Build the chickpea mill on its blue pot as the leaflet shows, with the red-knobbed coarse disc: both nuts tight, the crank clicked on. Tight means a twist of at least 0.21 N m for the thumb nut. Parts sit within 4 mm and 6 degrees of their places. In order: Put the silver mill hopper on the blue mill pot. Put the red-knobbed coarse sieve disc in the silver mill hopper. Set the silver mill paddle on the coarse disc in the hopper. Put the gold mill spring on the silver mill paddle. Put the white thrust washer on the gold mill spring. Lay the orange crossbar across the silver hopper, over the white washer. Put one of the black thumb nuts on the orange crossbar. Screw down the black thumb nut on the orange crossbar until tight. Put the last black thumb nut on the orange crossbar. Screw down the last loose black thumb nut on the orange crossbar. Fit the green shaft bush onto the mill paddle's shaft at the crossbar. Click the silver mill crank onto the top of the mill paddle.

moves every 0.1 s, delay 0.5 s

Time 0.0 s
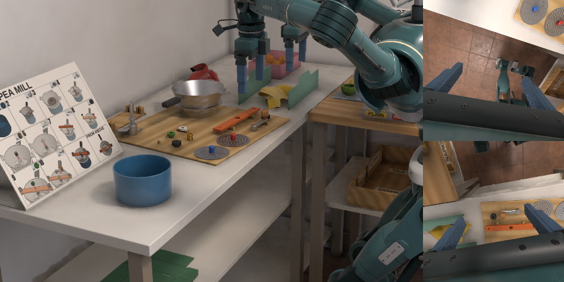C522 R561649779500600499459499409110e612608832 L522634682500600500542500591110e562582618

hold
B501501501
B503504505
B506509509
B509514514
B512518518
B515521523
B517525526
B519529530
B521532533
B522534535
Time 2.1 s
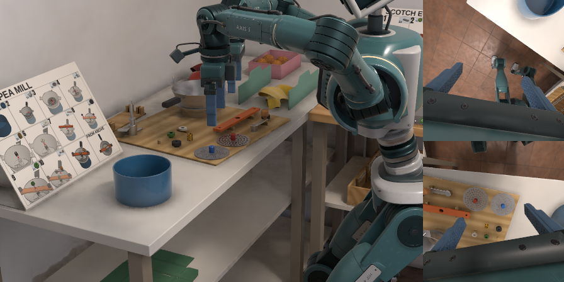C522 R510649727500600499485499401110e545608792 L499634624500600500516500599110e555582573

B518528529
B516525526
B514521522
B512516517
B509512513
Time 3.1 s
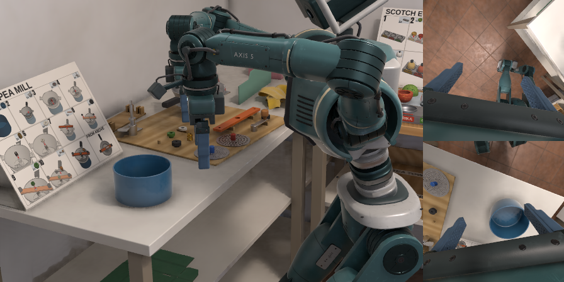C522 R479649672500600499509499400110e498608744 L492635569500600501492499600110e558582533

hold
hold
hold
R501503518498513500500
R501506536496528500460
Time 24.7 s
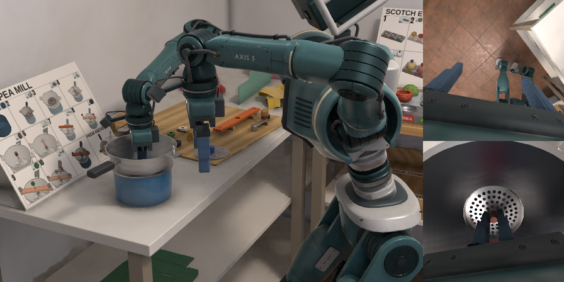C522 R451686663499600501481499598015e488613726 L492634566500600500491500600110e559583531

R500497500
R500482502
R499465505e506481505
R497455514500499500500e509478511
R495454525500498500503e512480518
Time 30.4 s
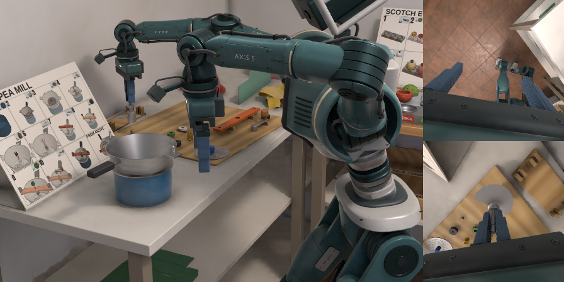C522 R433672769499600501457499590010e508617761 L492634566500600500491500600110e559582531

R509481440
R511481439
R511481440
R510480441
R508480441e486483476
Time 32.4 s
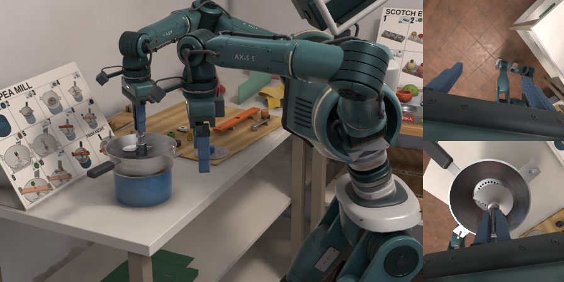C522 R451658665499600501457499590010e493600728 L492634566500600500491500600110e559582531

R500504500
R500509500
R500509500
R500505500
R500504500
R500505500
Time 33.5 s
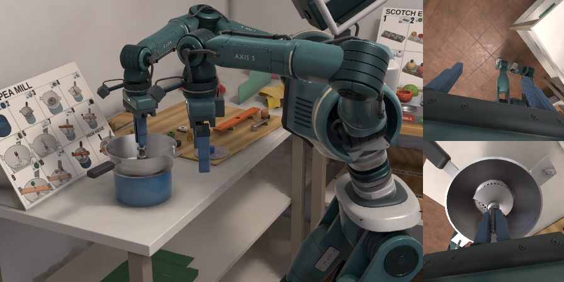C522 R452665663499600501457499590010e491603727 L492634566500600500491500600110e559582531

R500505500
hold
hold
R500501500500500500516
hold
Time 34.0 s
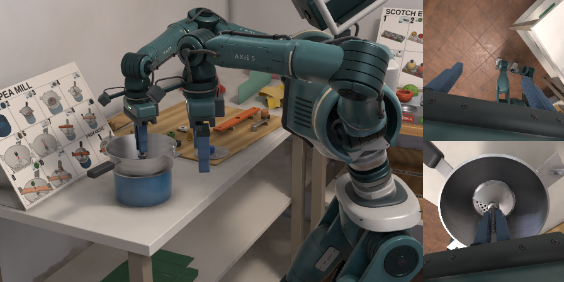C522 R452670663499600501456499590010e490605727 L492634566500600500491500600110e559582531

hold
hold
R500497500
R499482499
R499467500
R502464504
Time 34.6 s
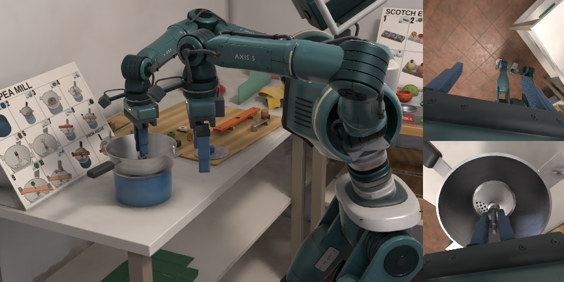C522 R452671663499600501456499590023e490606727 L492635566500600500491500600110e559582531

R504470511500499500507
R508482523500498499500
R511493535500497499500e515495531
R514506546500496500500
R516514552500496500500
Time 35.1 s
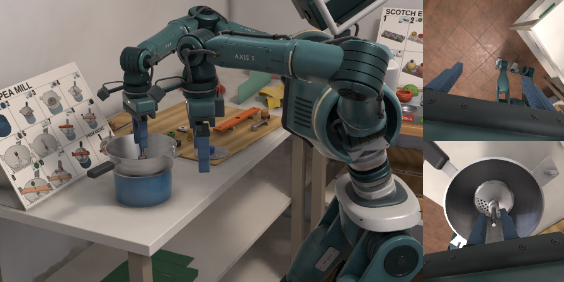C522 R451664663499600501457499590026e491603727 L492635566500600500491500600110e559582531

R517519556500496500500
R517520558500495500500
R517520558500495499500
R517520558501495499500
R517520557501495499500e539519535
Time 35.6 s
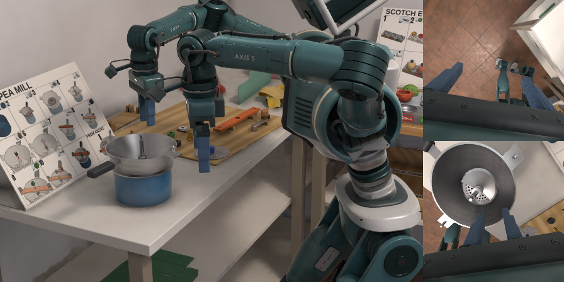C522 R456656678499600501453499588033e498600741 L492635566500600500491500600110e559582531

R517519556500496500500e541517530
R517518556500496500500
R516517553501495500500
R515516548501496499500
R514515543500497499500
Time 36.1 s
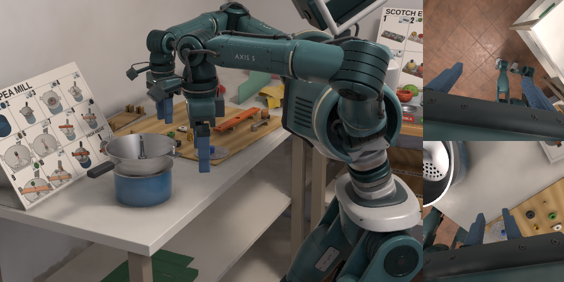C522 R464667709499600500445499584033e515610766 L492634566500600500491500600110e559582531

R511514537500497500500
R509514531501497500500
R508513524501498500500
R507511518
R504507510
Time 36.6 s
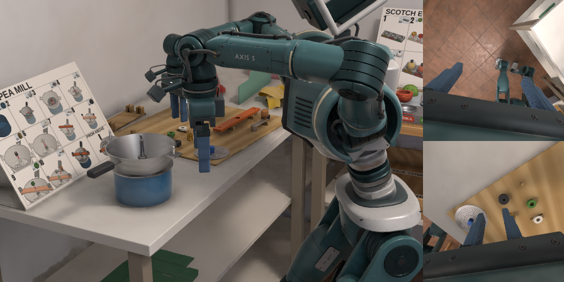C522 R473676738499600500438499579033e536621779 L492634566500600500491500600110e559582531

R501502503
hold
hold
R500514498
R501528497500499500500
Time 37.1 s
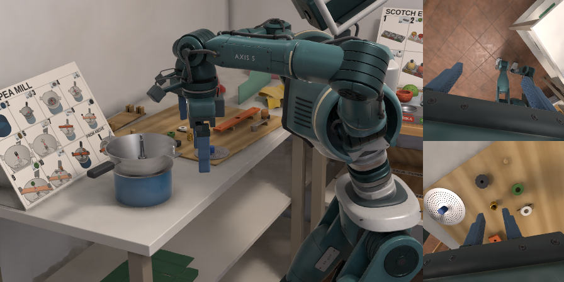C522 R478684754499600500435499576033e547627783 L492634566500600500491500600110e559582531

R501531498
R500525499
R500516500
R500508500
R500503500
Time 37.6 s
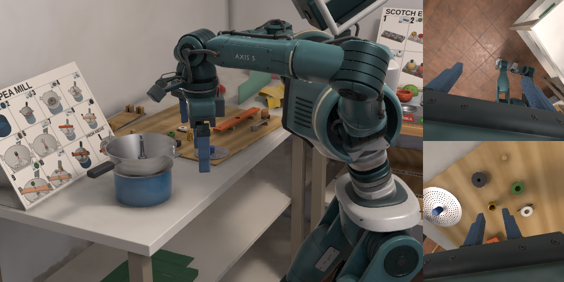C522 R478688754499600501435499576033e548627783 L493634566500600500491500600110e559582531

hold
hold
R500500500500500500467
hold
hold
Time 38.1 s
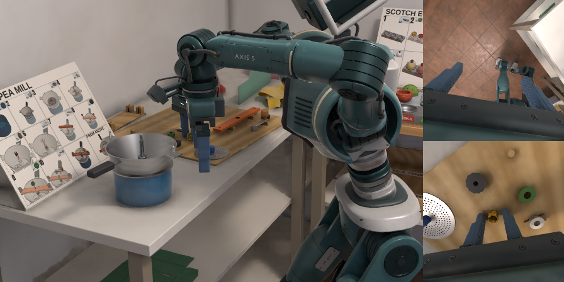C522 R478698754499600501434499576033e546627782 L492634566500600500491500600110e559582531

hold
hold
hold
R500497500
R500491500
R500483500
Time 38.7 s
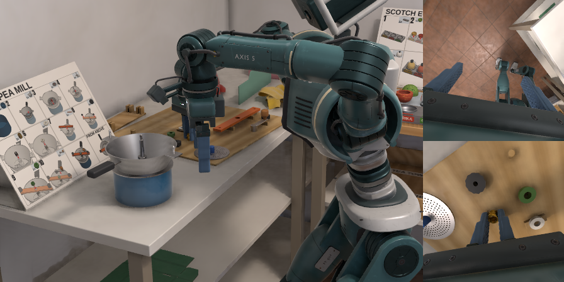C522 R478698754499600501434499576018e546627782 L492634566500600500491500600110e559582531

R500475500
R500477501
R500488501
hold
hold
hold
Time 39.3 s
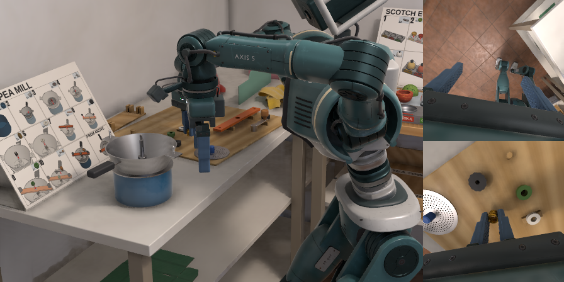C522 R478693754499600501434499576017e547627782 L492634566500600500491500600110e559582531

R495490486
R490480472
R487477460e472484492
R487479453e468480490
R485479450
R485479449
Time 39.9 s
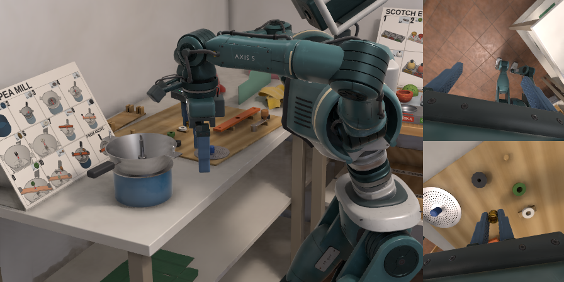C522 R478688754499600501434499575017e547627783 L492634566500600500491500600110e559582531

R484480449
R484480450
R484480451e465479472
R484480450e466478468
R483480451
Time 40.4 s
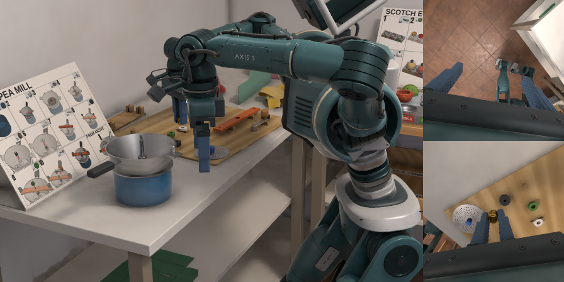C522 R472677733499600501434499575017e532619777 L492634566500600500491500600110e559582531

R482480450
R483481450
R485481450
R486483453
R487486458
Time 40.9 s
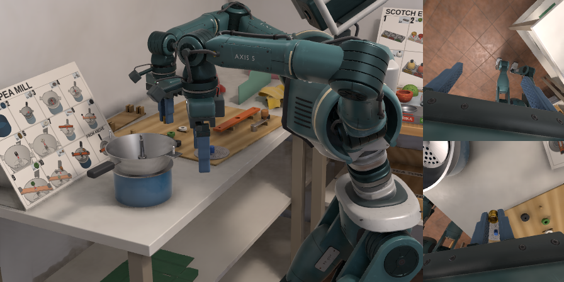C522 R464666705500600501435499576017e512608763 L492635566500600500491500600110e559582531

R489492464e487492467
R491497469
R494501477
R496504483
R497503492
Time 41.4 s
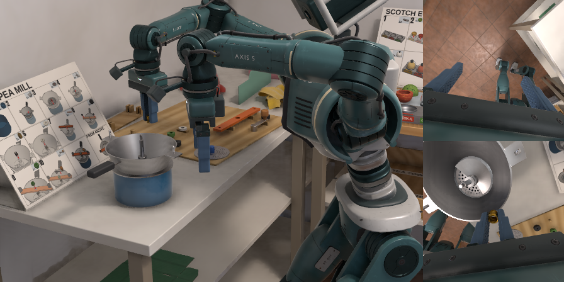C522 R456656679500600501434499576017e498601741 L492634566500600500491500600110e559582531

R499502498
hold
hold
R501503501
R502506502
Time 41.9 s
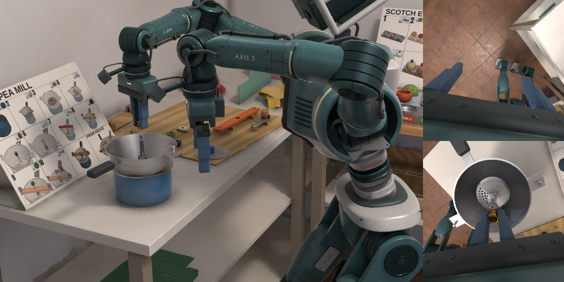C522 R452654663500600501434499576017e492599727 L492635566500600500491500600110e559582531

R501507502
R500507501
R500507500
R500507500
R500507500
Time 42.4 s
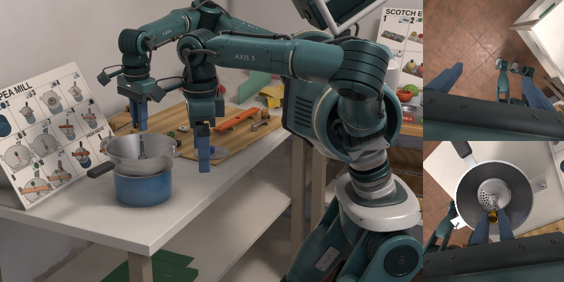C522 R452655663499600501434499575017e492600726 L492634566500600500491500600110e559582531

R500507500
R500507500
R500507500
R500510500
R500514500
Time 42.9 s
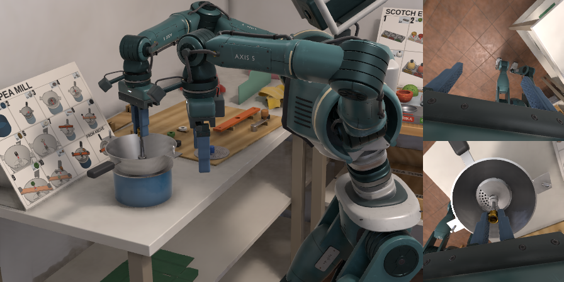C522 R452659663499600501434499575017e492601727 L492634566500600500491500600110e559582531

R500516500
R499515500
R500513500
R500511500
R500508500
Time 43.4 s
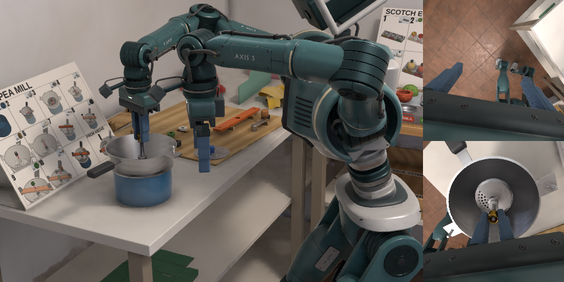C522 R452663663499600501434499576017e491603727 L492634566500600500491500600110e559582531

R500505500
R500503500
R500501500
hold
hold
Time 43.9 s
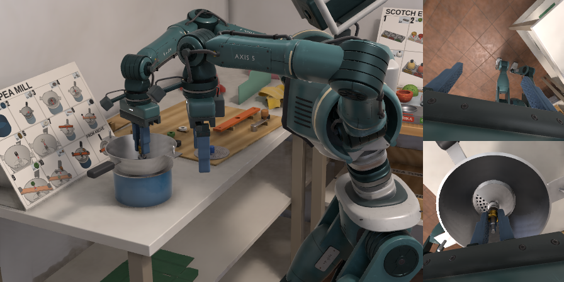C522 R452671663499600501434499576017e490607727 L492634566500600500491500600110e559582531

R500501500500500500514
hold
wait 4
R500490500
R500472500
R501460502
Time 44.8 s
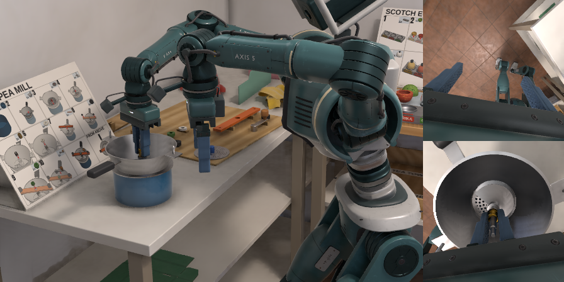C522 R452672663499600501434499576018e490607728 L493634566500600500491500600110e559582531

R502461506e508480503
R503472516500499500500
R505486529500498500500
R508499543500497500509
R511508553500496500500
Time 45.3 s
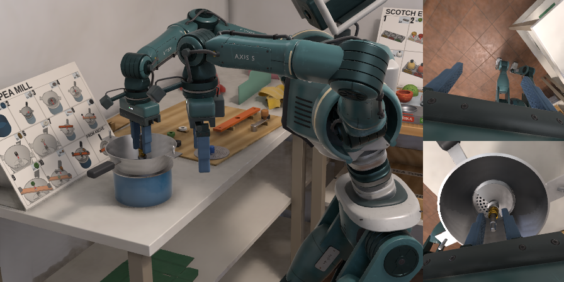C522 R452667663499600501434499576031e491605728 L492635566500600500491500600110e559582531

R513514559500496500500
R513517560500496499500
R513518561501496499500
R511517560501496500500e534515538
R511516560500496500500e536514534
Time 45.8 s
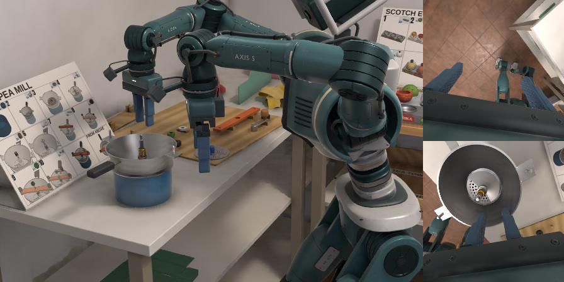C522 R454655676499600500432499574034e497600738 L492635566500600500491500600110e559582531

R512515560500496500500
R513515560500496500500
R512517560501496499500
R512518562501496499500
R512517560501496500500
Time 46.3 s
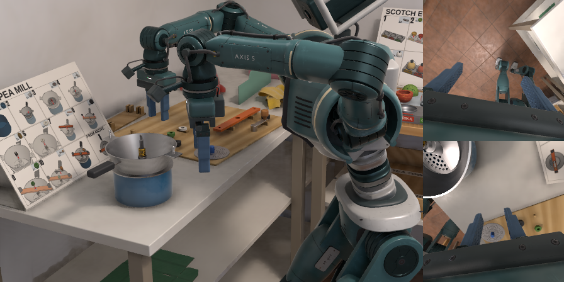C522 R460664708499600500427499568040e512608763 L492635566500600500491500600110e559582531

R512516558500497500500
R509515552500497500500
R507515545501497500500
R507514538501497500500
R506513531
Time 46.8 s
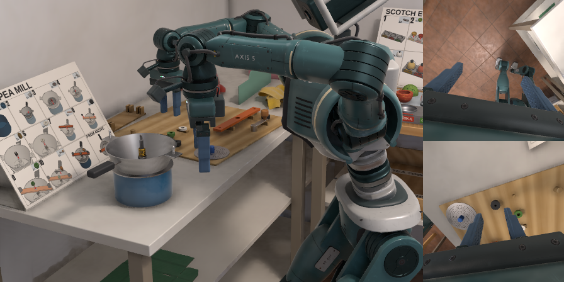C522 R466673741499600500422499562040e532619777 L492634566500600500491500600110e559583531

R504513524500499500500
R502510516
R502505508
hold
hold
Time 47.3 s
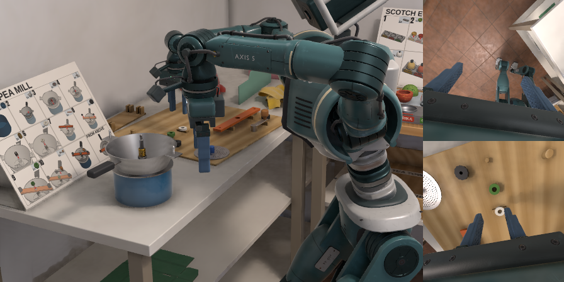C522 R470681768499600500418499558040e545626782 L492634566500600500491500600110e559583531

hold
R500514497500499500500
R501529494
R501531495
R500524498
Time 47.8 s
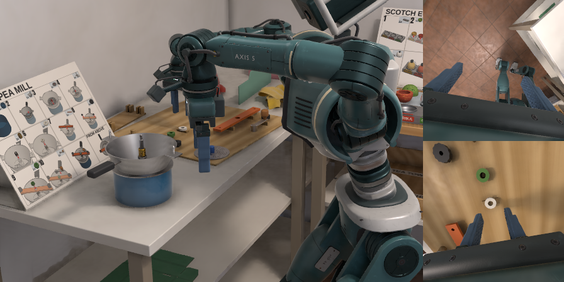C522 R472685775499600500418499557040e547627782 L492634566500600500491500600110e559582531

R500515499
R500509499
hold
R500506500500500500460
hold
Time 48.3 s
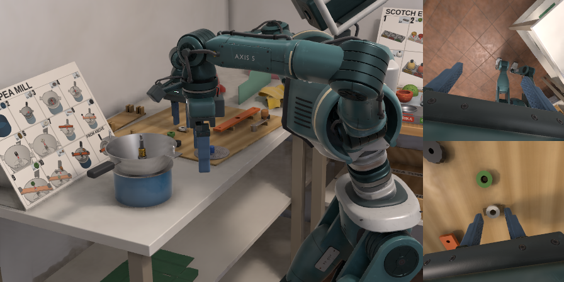C522 R472695773499600500417499556040e546627782 L492634566500600500491500600110e559582531

hold
hold
R500506501
hold
R500503501
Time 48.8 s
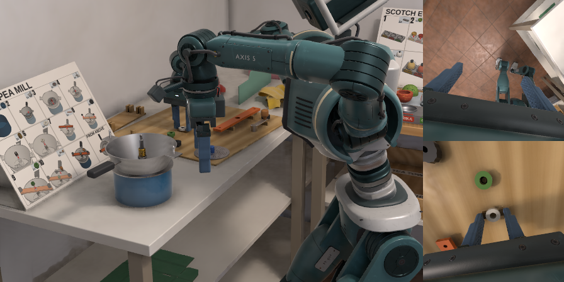C522 R472697773499600500417499556033e545627782 L493635566500600500491500600110e559582531

R500497500
R499487500
R499474499
R500476499
R500488499
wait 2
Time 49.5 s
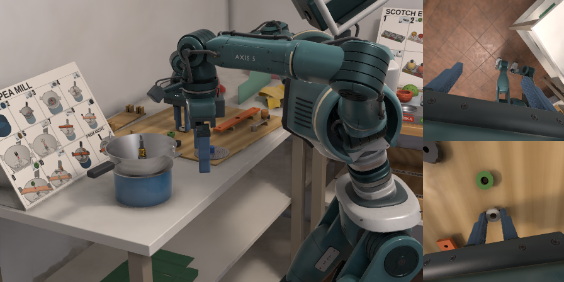C522 R472697773499600500417499556025e546628782 L492635566500600500491500600110e559583531

hold
R498490486
R495481471
R492478457
R491479449
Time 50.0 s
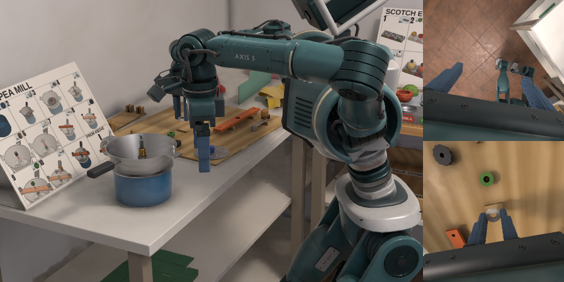C522 R472689773499600500417499556025e547627782 L492634566500600500491500600110e559582531

R489480444
R488482444
R487483444e466485486
R487483443e462482481
R487482442
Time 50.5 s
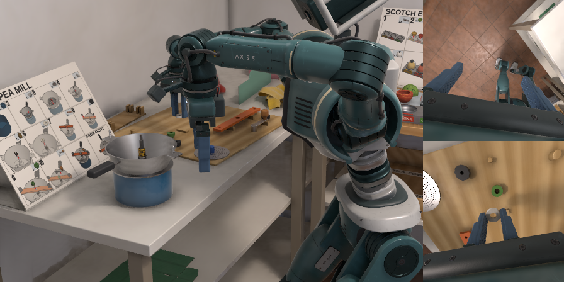C522 R470682762499600500417499556025e543626782 L493634566500600500491500600110e559582531

R488482443
R489482443
R488483443
R487483443e466483464
R487483444e469481461
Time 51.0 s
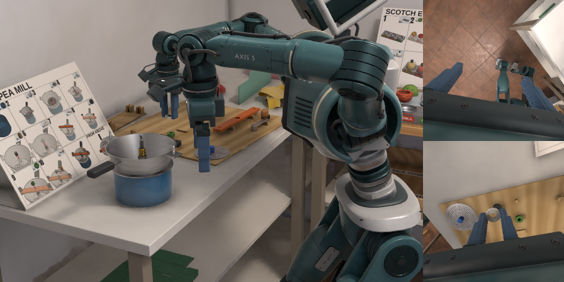C522 R464672731499600501417499556025e526619775 L492634566500600500491500600110e559582531

R488483446e472485460
R490485449
R492487455
R493489460
R493493466
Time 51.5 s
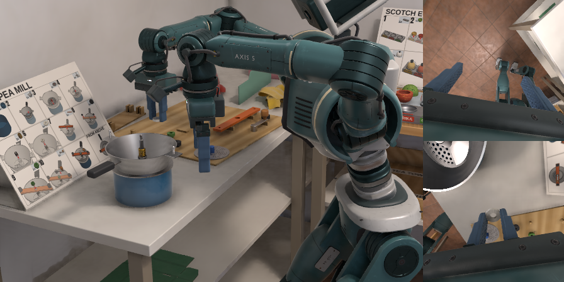C522 R458663700499600501417499556025e507610758 L492635566500600500491500600110e559583531

R494498471
R495503479
R496505485
R498504492
hold
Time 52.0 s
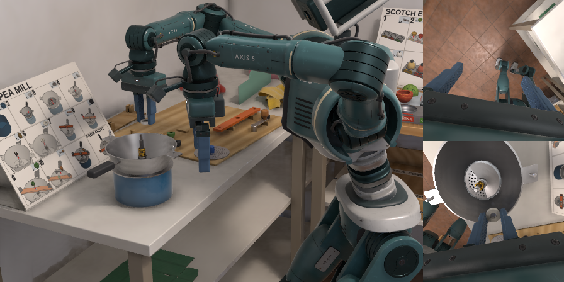C522 R454655674499600501417499556025e495604737 L492634566500600500491500600110e559583531

hold
hold
hold
R501502500
R502505500
